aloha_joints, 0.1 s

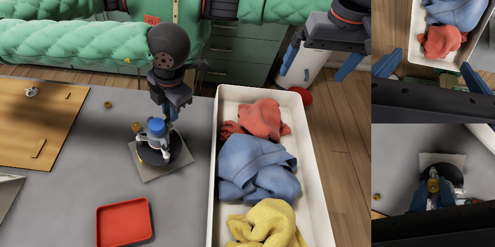R joints 104 20 -84 107 105 -96 -50, 633 106 982, 0 0 -100, 67 74 0, 22. L joints 118 68 -83 113 114 -115 50, 593 414 1132, 0 0 -100, 0 -100 0, 110. Torso joints 455. Base. Camera 1002 172 1470, -57 -4 -82, -11 99 3
[2.054, 1.192, -1.444, 1.968, 1.983, -2.015, 0.881, 1.00, 1.817, 0.350, -1.473, 1.868, 1.838, -1.668, -0.868, 0.20, 0.455, 0.000, 0.000, 0.000]

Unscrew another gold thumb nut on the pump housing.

[2.054, 1.192, -1.444, 1.968, 1.983, -2.015, 0.881, 1.00, 1.783, 0.347, -1.436, 1.864, 1.814, -1.701, -1.345, 0.00, 0.455, 0.000, 0.000, 0.000]
